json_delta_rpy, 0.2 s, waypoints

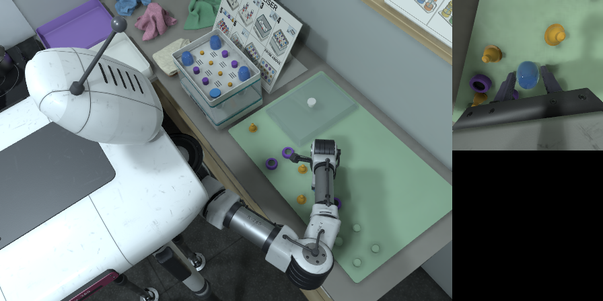R 613 -107 28, 1 -1 -100, 69 72 0, 53. Base. Camera 175 -487 1261, 19 47 -86, 83 -55 -12

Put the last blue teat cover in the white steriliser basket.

{"arm": {"position": {"x": 0.0, "y": 0.0, "z": 0.1}, "grip": 0.12}, "base": {"forward": -0.1, "left": 0.1, "turn_left": 0.0}}
